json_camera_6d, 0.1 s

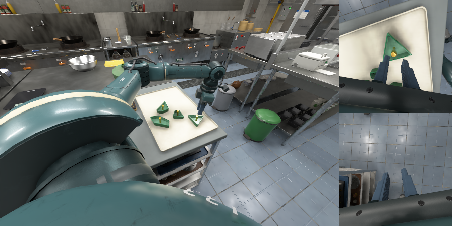R 479 185 222, 32 50 81, 64 51 -57, 25. L 154 -13 610, -13 73 67, -8 66 -74, 25. Base. Head 50 42. Camera 1305, 0 -74 -67
{"right": {"position": [0.479, 0.185, 0.222], "rotation": [0.697, -0.699, 0.156, 0.643, 0.514, -0.568], "gripper": 0.025}, "left": {"position": [0.154, -0.013, 0.610], "rotation": [0.989, 0.148, 0.027, -0.079, 0.663, -0.745], "gripper": 0.025}, "base": [0.000, 0.000, 0.000], "head": [0.874, 0.732]}

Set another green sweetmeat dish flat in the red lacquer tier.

{"right": {"position": [0.479, 0.186, 0.222], "rotation": [0.698, -0.699, 0.157, 0.643, 0.514, -0.568], "gripper": 0.025}, "left": {"position": [0.151, -0.007, 0.619], "rotation": [0.989, 0.146, 0.027, -0.077, 0.663, -0.745], "gripper": 0.025}, "base": [0.000, 0.000, 0.000], "head": [0.874, 0.732]}
